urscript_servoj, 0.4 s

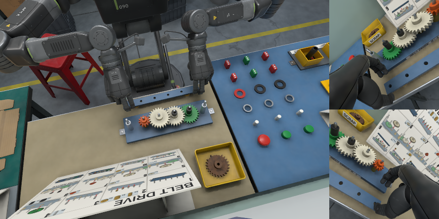R joints 97 39 -87 127 -128 89 -95, 464 -97 77, 0 0 -100, 100 3 0, 46, tips 15 16 124, 24 77 125, 6 77 125, -10 41 65, -22 39 59. L joints 85 51 -80 133 46 -89 79, 447 154 52, 0 0 -100, -100 0 0, 46, tips 15 -16 124, 24 -77 126, 6 -78 125, -10 -41 66, -22 -39 60. Torso joints 181. Base. Camera 838 -24 673, -45 6 -89, 23 97 -5
servoj([1.7002, 0.6893, -1.5256, 2.2126, -2.2288, 1.5518, -1.6522]) # right
rq_move(133) # right
set_thumb([0.015, 0.016, 0.124]) # right
set_index([0.024, 0.077, 0.125]) # right
set_middle([0.006, 0.077, 0.125]) # right
set_ring([-0.010, 0.041, 0.065]) # right
set_little([-0.022, 0.039, 0.059]) # right
servoj([1.4896, 0.8823, -1.3887, 2.3192, 0.8071, -1.5557, 1.3842]) # left
rq_move(132) # left
set_thumb([0.015, -0.016, 0.124]) # left
set_index([0.024, -0.077, 0.126]) # left
set_middle([0.006, -0.078, 0.125]) # left
set_ring([-0.010, -0.041, 0.066]) # left
set_little([-0.022, -0.039, 0.060]) # left
set_torso([0.181])
set_base([0.000, 0.000, 0.0000])

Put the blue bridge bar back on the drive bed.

servoj([1.6515, 0.7269, -1.5630, 2.2600, -2.2971, 1.5463, -1.6106]) # right
rq_move(131) # right
set_thumb([0.015, 0.015, 0.125]) # right
set_index([0.024, 0.078, 0.126]) # right
set_ring([-0.010, 0.041, 0.066]) # right
set_little([-0.021, 0.039, 0.059]) # right
rq_move(131) # left
set_thumb([0.015, -0.017, 0.124]) # left
set_ring([-0.010, -0.041, 0.065]) # left
set_little([-0.021, -0.039, 0.059]) # left
set_base([0.000, 0.000, -0.0003])
